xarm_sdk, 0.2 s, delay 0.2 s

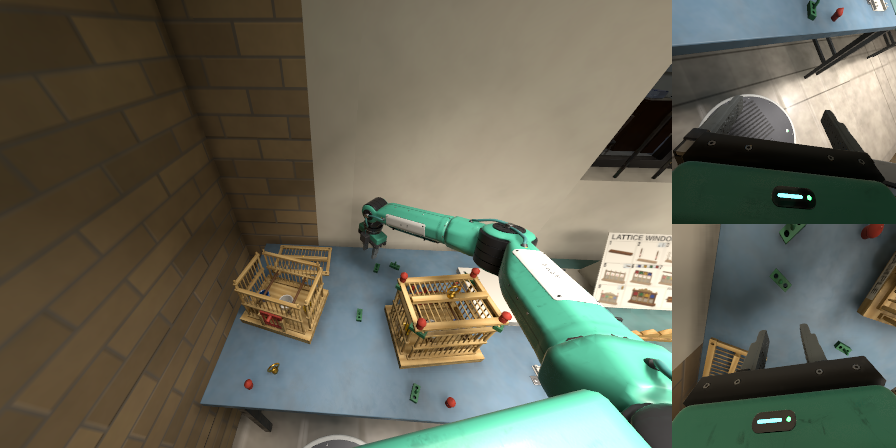R 718 -256 146, 1 0 -100, -93 -37 -1, 44. L 114 15 88, 30 -66 -69, -70 -64 32, 110. Base. Head -10 40. Camera 137 -16 810, 75 -13 -65, -17 -98 0
right.set_servo_cartesian([718.3, -256.1, 146.3, -179.7, -0.4, -68.0])
right.set_gripper_position(337)
left.set_servo_cartesian([113.6, 14.7, 87.7, 155.0, -40.7, -30.4])
left.set_gripper_position(850)
base.move(0.0, 0.0, 0.0)
head.move(-10.1, 40.1)

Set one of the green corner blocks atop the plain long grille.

right.set_servo_cartesian([734.2, -309.9, 82.2, -180.3, -0.6, -40.4])
left.set_servo_cartesian([113.7, 15.0, 87.6, 154.9, -40.8, -30.4])
base.move(-0.2, 0.0, 0.0)
